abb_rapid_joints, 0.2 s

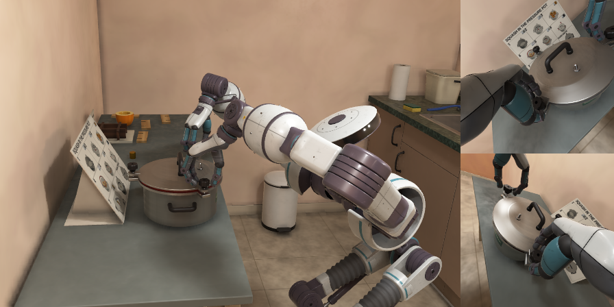R joints 60 91 25 125 108 -87 14, 535 -395 180, 0 -1 -100, 89 45 0, 39, tips 22 28 153, 34 88 155, 8 87 155. L joints 169 29 -92 115 96 -69 58, 625 -111 180, -1 0 -100, -83 56 1, 39, tips 21 -28 153, 33 -88 155, 9 -88 155. Torso joints 158. Base. Camera 1144 1121 762, -42 -84 -34, -90 43 4
T_ROB_R: MoveAbsJ [60.0,90.5,25.1,125.0,107.7,-87.4,13.8], vmax, fine, tool0;
T_ROB_R: g_MoveTo 39.2;
T_ROB_R: Set_thumb [21.8,28.0,153.3];
T_ROB_R: Set_index [33.7,87.8,155.0];
T_ROB_R: Set_middle [8.5,87.4,154.5];
T_ROB_L: MoveAbsJ [169.5,28.6,-92.3,115.0,95.8,-68.7,58.0], vmax, fine, tool0;
T_ROB_L: g_MoveTo 39.3;
T_ROB_L: Set_thumb [20.9,-28.2,153.3];
T_ROB_L: Set_index [33.3,-87.8,154.7];
T_ROB_L: Set_middle [9.4,-88.2,154.7];
Set_torso [157.8];
Set_base [0.0,0.0,0.0];

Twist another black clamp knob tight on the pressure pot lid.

T_ROB_R: MoveAbsJ [56.7,93.4,23.1,118.9,121.9,-84.0,-12.3], vmax, fine, tool0;
T_ROB_R: g_MoveTo 39.0;
T_ROB_R: Set_thumb [21.5,27.6,153.5];
T_ROB_R: Set_middle [8.5,87.3,154.6];
T_ROB_L: MoveAbsJ [168.0,23.9,-88.8,115.2,89.5,-85.0,83.1], vmax, fine, tool0;
T_ROB_L: Set_thumb [20.9,-27.9,153.5];
T_ROB_L: Set_index [33.7,-87.6,154.6];
T_ROB_L: Set_middle [9.4,-88.4,154.8];
